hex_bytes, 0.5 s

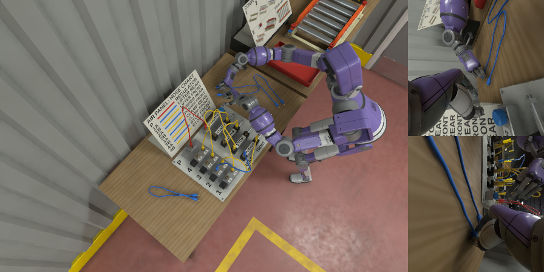R 62 1537 1077, -73 69 2, -3 0 -100, 0, tips 15 39 123, 15 62 126, 6 44 69, -10 40 61. L 89 1447 914, -72 69 5, -7 0 -100, 14, tips 15 -26 124, 15 -67 126, 7 -43 74, -10 -40 66. Base. Camera 2370, -2 90 43, 100 2 0

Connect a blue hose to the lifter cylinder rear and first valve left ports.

7067036A57AD7F77EDFFF7E573987A7CD8B38878018037CF80080D7DC82F6CA87E800800800DA9800800800800800800800800800800800800800800800
